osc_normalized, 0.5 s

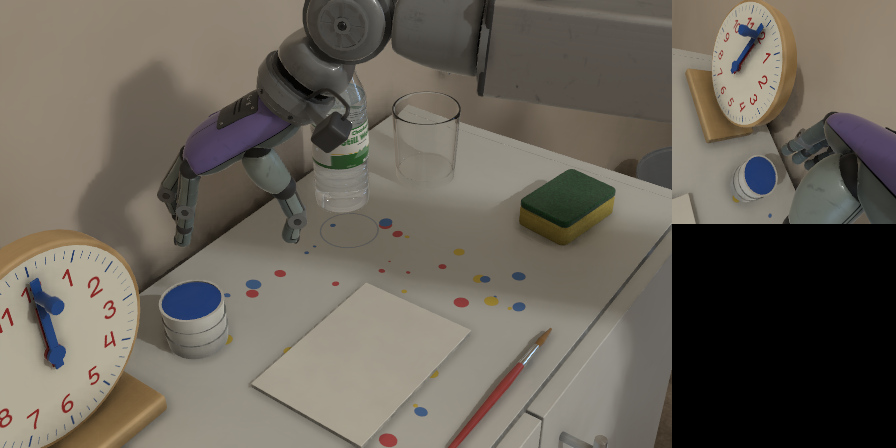R 382 -730 140, -4 -3 -100, 57 -82 0, 80, tips 15 0 122, 21 94 122, 4 95 123, -13 96 120, -28 95 102. Camera 833 -237 618, -62 -52 -59, -62 79 -5

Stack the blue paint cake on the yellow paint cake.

[-0.009, 0.020, 0.013, 0.000, 0.000, 0.000, -0.72, 0.000, 0.000, 0.000, 0.000, 0.000, 0.000, 0.000, 0.000, 0.000, 0.000, 0.000, 0.000, 0.000, 0.000, 0.000]
